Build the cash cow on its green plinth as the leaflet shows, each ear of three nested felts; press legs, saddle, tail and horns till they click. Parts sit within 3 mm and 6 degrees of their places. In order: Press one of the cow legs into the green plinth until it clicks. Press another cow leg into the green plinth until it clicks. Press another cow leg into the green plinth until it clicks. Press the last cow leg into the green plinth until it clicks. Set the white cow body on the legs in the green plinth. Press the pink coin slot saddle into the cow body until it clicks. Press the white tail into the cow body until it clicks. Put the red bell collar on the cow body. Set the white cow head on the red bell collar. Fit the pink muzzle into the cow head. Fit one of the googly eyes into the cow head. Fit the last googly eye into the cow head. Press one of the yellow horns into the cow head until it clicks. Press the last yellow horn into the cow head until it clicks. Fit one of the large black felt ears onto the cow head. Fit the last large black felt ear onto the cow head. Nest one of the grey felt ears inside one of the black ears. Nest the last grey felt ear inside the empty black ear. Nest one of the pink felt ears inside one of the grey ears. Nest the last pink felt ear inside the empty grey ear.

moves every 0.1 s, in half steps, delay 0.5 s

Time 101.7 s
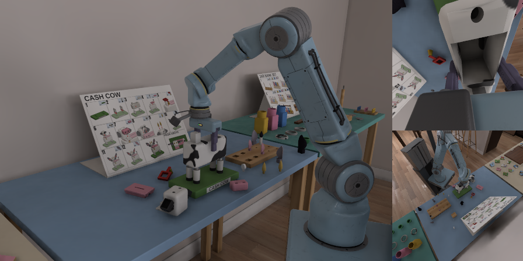C516 R505583503500600500573500432058e554493451

R500514500
hold
R500502500
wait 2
R500502500502500501515
R500502500502500501505
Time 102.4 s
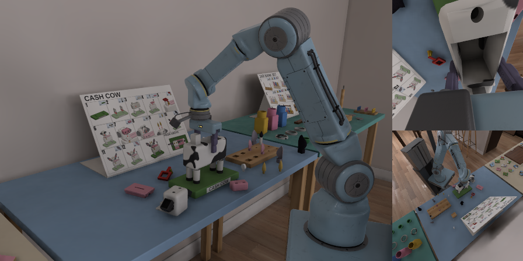C516 R505585503500600500573500432058e553494451

R500502500500500500500
hold
hold
hold
R500476500
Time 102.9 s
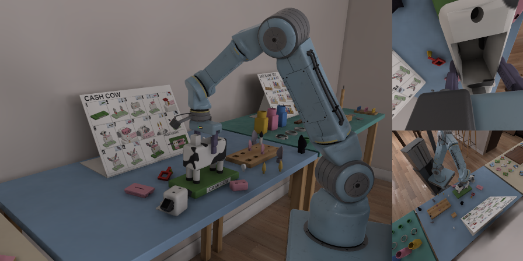C516 R505585503500600500573500432063e553494451

R499452502
R500430500
R495420498500504500500
R473428488500524500500
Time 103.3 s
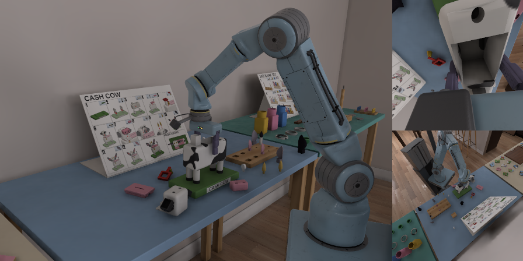C516 R505585503500600500573500432063e553494451

R445450477500544500500
R428472470500558500500
R426488469500564500503
R424506468500568500500
